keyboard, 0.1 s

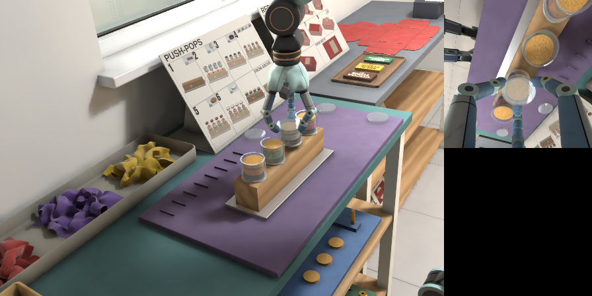R 104 507 1003, 0 100 0, -75 0 66, 51, tips 0 -31 146, 28 17 146, -31 18 146. Base. Camera 651, -5 48 87, 99 10 0

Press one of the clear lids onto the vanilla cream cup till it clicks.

> x15
